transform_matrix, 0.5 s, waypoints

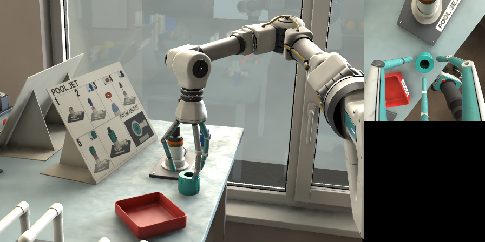R 448 -315 64, 0 1 -100, -99 11 0, 75, tips 0 -44 199, 38 22 199, -38 22 199. Base. Camera 334 989 638, 10 -94 -31, -99 -11 2
matrix: -0.112 -0.994 0.004 0.448 -0.994 0.112 0.006 -0.315 -0.006 -0.004 -1.000 0.064; gripper: 0.075; thumb: 0.000 -0.044 0.199; index: 0.038 0.022 0.199; middle: -0.038 0.022 0.199
base: 0.000 0.000 0.000

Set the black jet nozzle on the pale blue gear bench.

matrix: -0.111 -0.994 0.003 0.448 -0.994 0.111 0.004 -0.315 -0.005 -0.002 -1.000 0.087; gripper: 0.076; index: 0.039 0.023 0.199
